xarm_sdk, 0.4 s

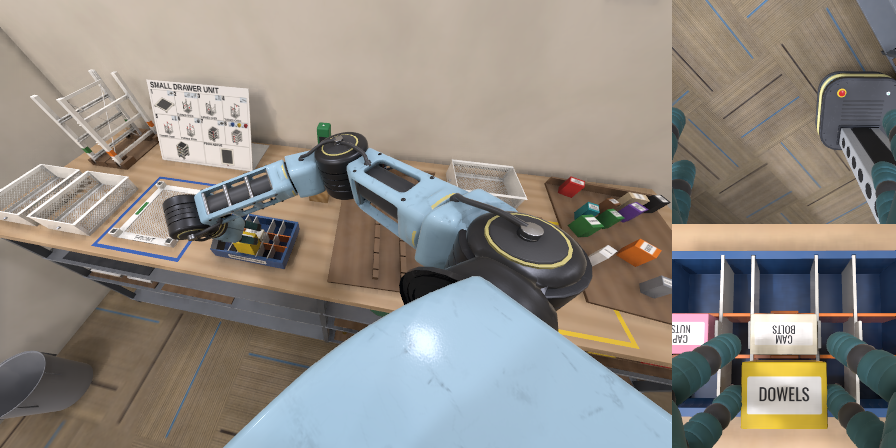R 548 -96 881, 29 -37 -88, -80 -61 0, 50, tips 18 -33 131, 19 33 131, -19 32 131, -19 -32 131. L 378 427 1142, 0 0 -100, 0 -100 0, 112, tips 19 66 131, 19 -66 131, -19 -66 131, -19 66 131. Base. Head -41 53. Camera 109 -47 1399, 45 -40 -80, -66 -75 0
right.set_servo_cartesian([548.4, -95.9, 880.7, -179.7, -27.8, -52.9])
right.set_gripper_position(379)
right.move_thumb(18.2, -32.9, 131.4)
right.move_index(18.6, 33.1, 131.2)
right.move_middle(-18.6, 31.8, 131.2)
right.move_ring(-18.6, -31.8, 131.1)
left.set_servo_cartesian([377.7, 426.8, 1141.9, 179.9, 0.1, 0.0])
left.set_gripper_position(850)
left.move_thumb(18.6, 66.1, 131.1)
left.move_index(18.6, -66.1, 131.0)
left.move_middle(-18.6, -66.1, 131.0)
left.move_ring(-18.6, 66.1, 131.0)
base.move(0.0, 0.0, 0.0)
head.move(-41.5, 52.8)

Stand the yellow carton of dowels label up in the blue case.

right.set_servo_cartesian([548.4, -96.3, 868.3, -179.7, -27.8, -52.9])
right.set_gripper_position(381)
right.move_thumb(18.2, -33.1, 131.4)
right.move_middle(-18.6, -0.2, 119.2)
right.move_ring(-18.6, 0.2, 119.1)
left.set_servo_cartesian([377.5, 426.6, 1142.0, 179.9, 0.1, 0.0])
base.move(0.1, 0.0, 0.0)
head.move(-41.3, 52.7)
